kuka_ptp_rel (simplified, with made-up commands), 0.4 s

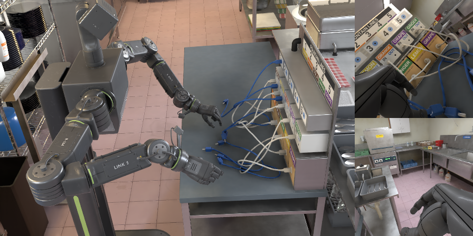R joints 94 106 -94 134 58 -42 97, 447 -364 360, 45 54 -71, 77 -64 0, 15, tips 12 20 105, 13 59 106, 5 36 62, -8 33 55, -18 32 50. L joints 38 70 -86 112 -43 -30 107, 469 255 93, 45 -10 -89, -82 36 -45, 16, tips 13 -20 104, 13 -59 105, 6 -37 62, -8 -33 56, -18 -33 50. Torso joints 813. Base. Camera 439 -1301 1178, -8 83 -55, 100 3 -9

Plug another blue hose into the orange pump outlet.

R: GRIP(14.9)
L: PTP_REL {A1 0.18, A2 -0.10, A3 -0.16, A4 -0.33, A5 -0.25, A6 0.16, A7 0.35}
L: GRIP(15.5)
